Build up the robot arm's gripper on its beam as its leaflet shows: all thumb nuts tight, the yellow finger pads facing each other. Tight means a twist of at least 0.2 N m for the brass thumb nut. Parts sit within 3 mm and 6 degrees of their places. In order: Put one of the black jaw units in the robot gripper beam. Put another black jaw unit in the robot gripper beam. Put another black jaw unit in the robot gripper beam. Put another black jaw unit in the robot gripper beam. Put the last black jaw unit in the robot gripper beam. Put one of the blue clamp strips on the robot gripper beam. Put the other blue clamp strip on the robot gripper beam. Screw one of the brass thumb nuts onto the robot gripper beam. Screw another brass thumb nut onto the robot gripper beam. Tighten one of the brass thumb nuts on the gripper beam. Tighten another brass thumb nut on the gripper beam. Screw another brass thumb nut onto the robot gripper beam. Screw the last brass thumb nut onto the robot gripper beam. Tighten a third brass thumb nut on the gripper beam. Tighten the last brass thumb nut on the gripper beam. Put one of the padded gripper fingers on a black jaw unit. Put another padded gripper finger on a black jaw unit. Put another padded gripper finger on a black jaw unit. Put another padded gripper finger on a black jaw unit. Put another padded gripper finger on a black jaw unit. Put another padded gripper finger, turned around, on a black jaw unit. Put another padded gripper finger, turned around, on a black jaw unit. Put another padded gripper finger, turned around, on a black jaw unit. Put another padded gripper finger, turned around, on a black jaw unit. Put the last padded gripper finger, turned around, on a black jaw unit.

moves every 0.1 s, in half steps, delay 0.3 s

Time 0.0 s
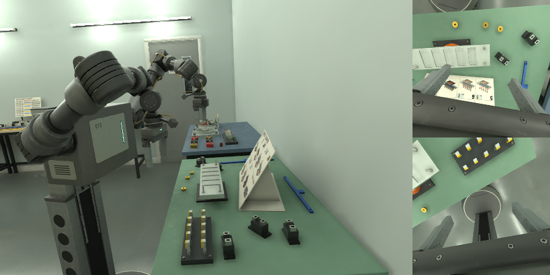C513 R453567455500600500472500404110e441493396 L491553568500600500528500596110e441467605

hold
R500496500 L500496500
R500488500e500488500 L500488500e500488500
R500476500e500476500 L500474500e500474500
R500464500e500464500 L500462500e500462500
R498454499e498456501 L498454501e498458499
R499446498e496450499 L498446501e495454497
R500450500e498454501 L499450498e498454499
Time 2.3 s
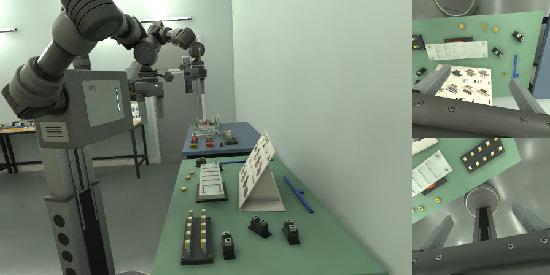C513 R453528456500600500472500404110e440456396 L492514568500600500528500596110e440430605

R500492500e502490501
hold
hold
hold
hold
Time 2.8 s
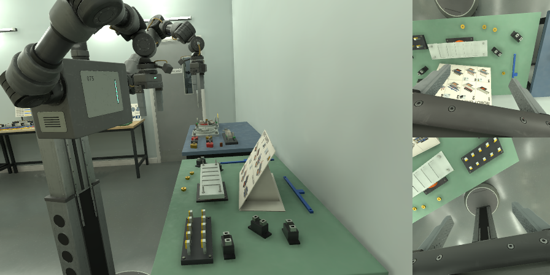C513 R453523455500600500472500404110e441449396 L491509567500600500528500596110e441423605

B501500501
B506500509
B515500522
R504500501 L505502503 B526501537
R509502504 L509504504 B536502550
B544502560
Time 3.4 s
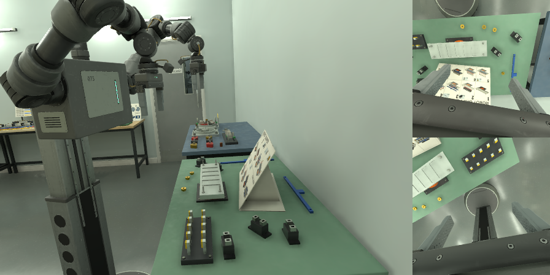C513 R455522456500600500474500404110e443449396 L491508569500600500526500597110e441423606

L507504504 B549503567
B553503574
R499498502 L497500503 B553504575
B553504573
B549503567
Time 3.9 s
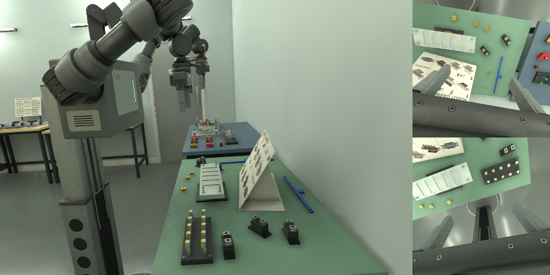C513 R484523472500600501494501400110e480449409 L496509590500600500505500600110e439423614

B543502558
B536502550
B526501537
L493494496 B516501522
R492498494 L494494493 B506501511
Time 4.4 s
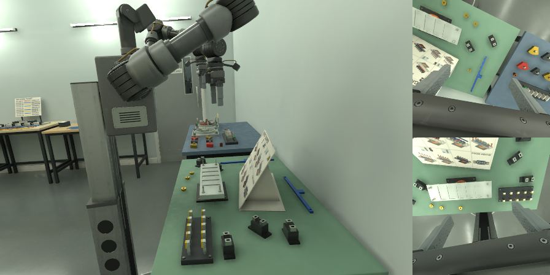C513 R513523498500600500519500402110e525449436 L495509615500600499481501598110e433423625

B501501515
B500501529
R498498501 B500501539
B500501535
L498504509 B500501520
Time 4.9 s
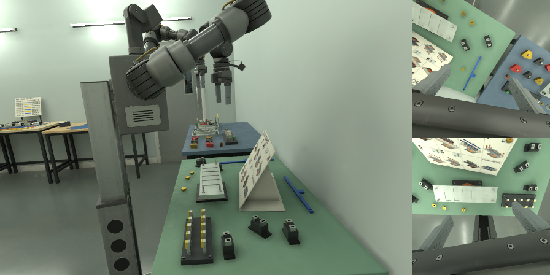C513 R518523506500600500527500404110e538449448 L491508621500600500473500596110e430423627

hold
R504500491 L504496491
hold
hold
hold
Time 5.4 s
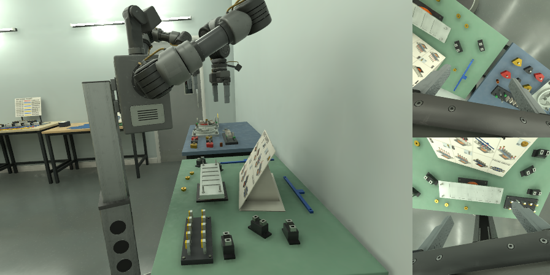C513 R516522515500600500535500406110e542449459 L480509628500600499465501594110e417423628

hold
hold
L500500500
hold
hold
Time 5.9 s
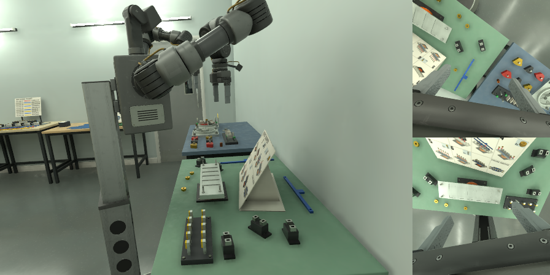C513 R517523514500600500534500406110e542449458 L481509627500600499465501594110e418423627

R501520498500500500460e501500498 B500500500
R505542496500502500460e503502495
R520572484500510500460e505504482
R540594464500520500460e506504469
R558602440500530500463e517520450
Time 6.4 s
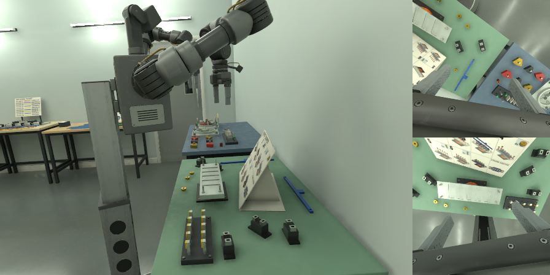C513 R517525514500600500534500406110e542449458 L481509627500600500465500594110e418423628

R566594423502540499500e529546432
R566584411502548499500e533562412
R562578402500552500500e528564399
R553572394500558500500e515562392
R543568386499564498500e505560384
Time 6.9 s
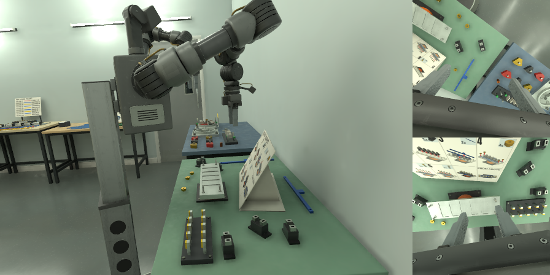C513 R529549501500600500510500401052e546454449 L481509627500600499465501594110e418423628

R527564380499566498500e494556381
R513564376500568500500e481554381
R495562379500570500500
R479562381500570500500
R462562386499568498500e453566384
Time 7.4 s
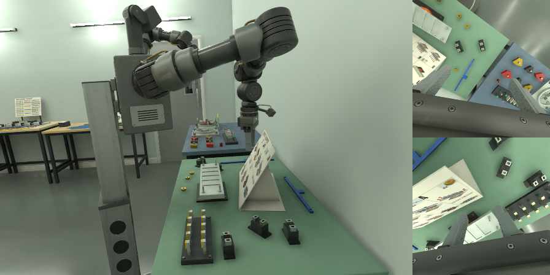C513 R541567472500600500456500410052e549471420 L481509627500600499465501594110e418423628

R447566392499564498500
R436570400498560501500
R428574408498554501500
R423580420500550500500e428570421
R425588432500544500500e426576427
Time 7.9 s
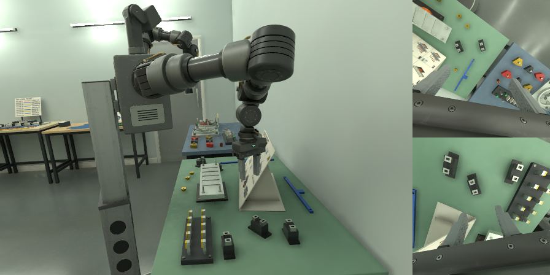C513 R532584442500600501412500452052e538487390 L481509627500600499465501594110e418423628

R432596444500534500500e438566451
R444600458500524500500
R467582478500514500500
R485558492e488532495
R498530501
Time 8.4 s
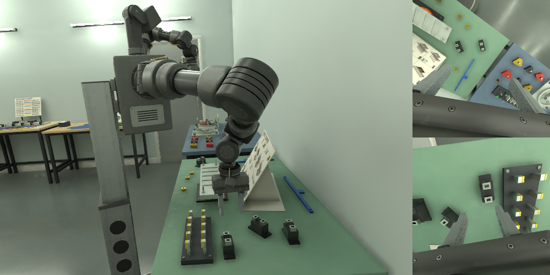C513 R514607423500600500401500490052e521504371 L481509627500600500465501594110e418423628

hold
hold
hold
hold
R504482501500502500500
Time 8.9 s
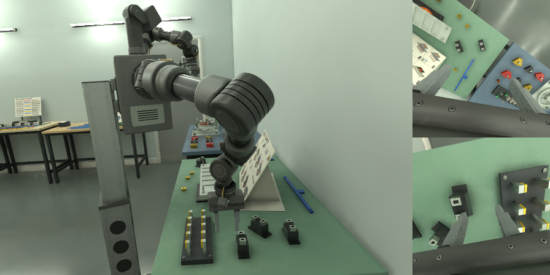C513 R511618421500600500400500494052e518511370 L481509627500600500465500594110e418423628

R514468498
R538468495500506500500
R558484492500512500500
R566518492500512500500
R558552492500510500500
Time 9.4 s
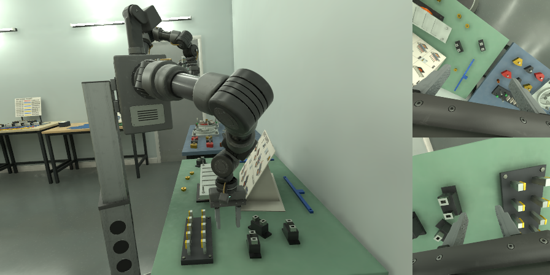C513 R513614421500600500400500495052e517510369 L481509627500600500465500594110e418423628

R536570494500506500500
R514572498
R500556500
R500504500500500500503
R502502499
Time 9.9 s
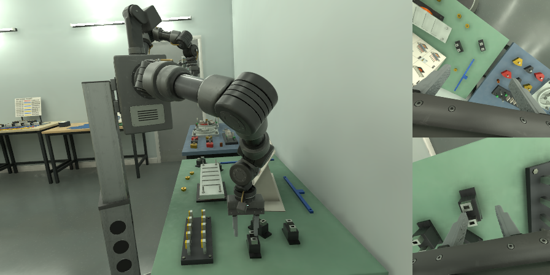C513 R526623419500600500400500504051e520511372 L481509627500600500465500594110e418423628

hold
R502500499500500500496
R500500500
R500496500500500500497
R498482501
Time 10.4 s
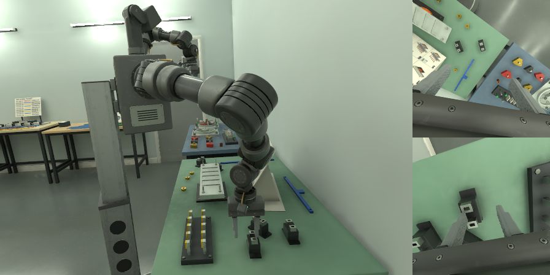C513 R526623419500600500400500504055e521512373 L481509627500600500465500594110e418423628

R502466501
R511450501
R519448501
R525474501
R523508502500498500500
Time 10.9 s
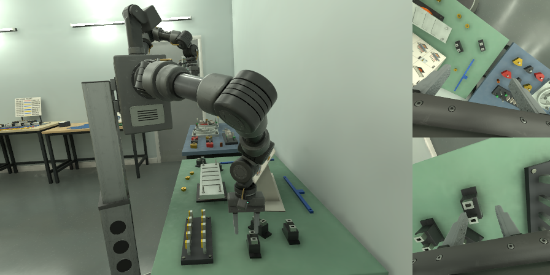C513 R526618419500600500400500504052e520510372 L481509627500600500465500594110e418423628

R519528501
R509532502
R502522499
hold
hold
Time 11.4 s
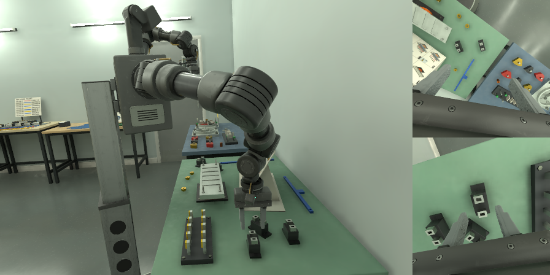C513 R532616419500600500400500503052e520508372 L481509627500600500465500594110e418423628

hold
R501510502500502500500
R501524502
R501542502
R500552500
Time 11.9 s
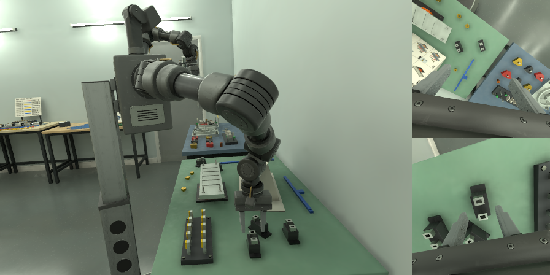C513 R531618419500600500400500503052e521510372 L481509627500600500465500594110e418423628

R499546498
R499532498
R500514500
hold
R498500501
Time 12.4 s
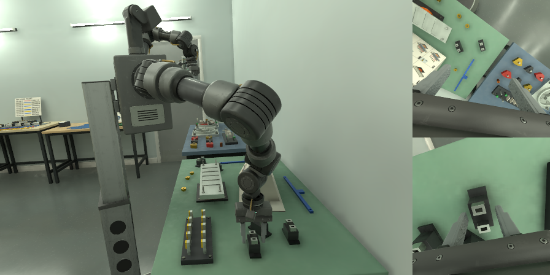C513 R532629420500600500400500504052e523515376 L481509627500600500465500594110e418423628

hold
hold
hold
R500500500502500499460
R500500500502500499460
R500500500500500500460
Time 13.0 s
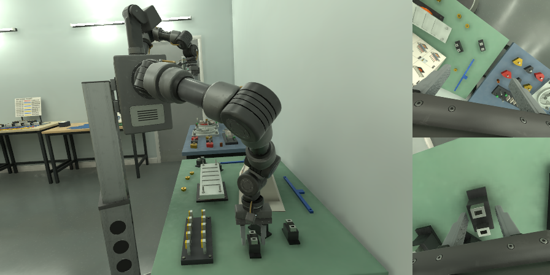C513 R532630420500600500400500504052e523516376 L481509627500600500465500594110e418423628

hold
R500500500500500500464
hold
R500490500
R501474502
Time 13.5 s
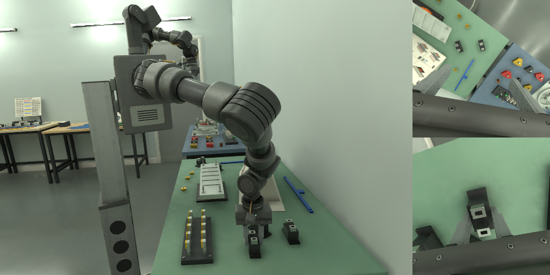C513 R532630420500600500400500504036e523516376 L481509627500600500465500594110e418423628

R502450516500494500500e506474498
R506424538500482500500e516466506
R508414564500470500500e535468528
R507416590498460501500
R502426603498450501500
R496436611500444500500
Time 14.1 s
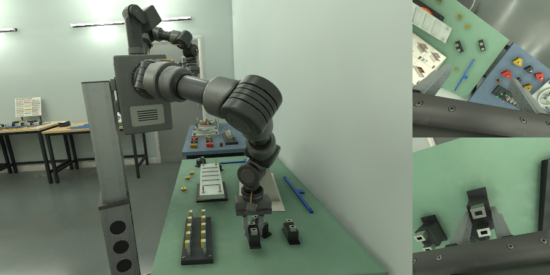C513 R532621423500600501400500498036e524512376 L481508627500600500465500594110e418423628

R485446616500440500500
R475454617500438500500
R467460617500436500500e569480643
R456466618500434500500e562468661
R448474617500434500500e548470669
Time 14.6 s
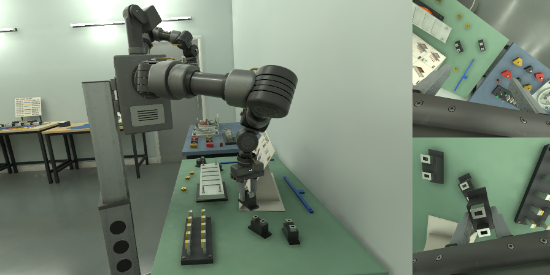C513 R532603449500600500411500455036e541507395 L481509627500600500465500594110e418423628

R438482613500434500500e530470679
R430490605500434500500e509480680
R422500599500436500500e494498672
R419514587501440502500
R425528573501450502500
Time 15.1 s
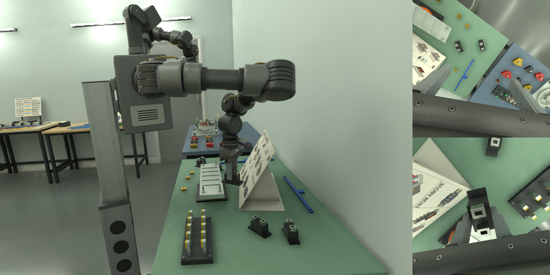C513 R520595480500600500451500413036e555501437 L481509627500600500465500594110e418422628

R444536551500464500500
R468538526500480500500
R486532508
R496522501
R499512498
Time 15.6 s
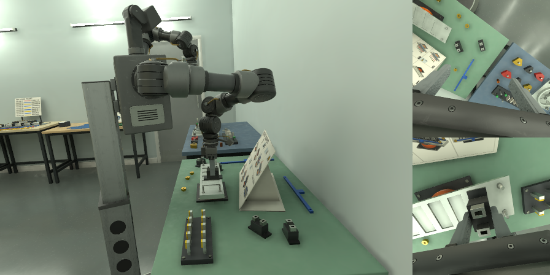C513 R501600500500600500497500400036e550507473 L481509627500600500465500594110e418423628

R501508498
R500506500
hold
hold
hold
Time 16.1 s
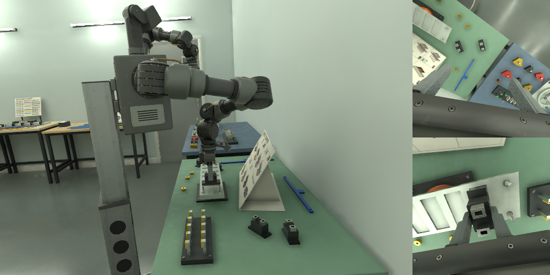C513 R500606501500600500500500400036e548513474 L481509627500600500465500594110e418423628

hold
R501502498
R501506496
R499508496
R499508498
R500510500
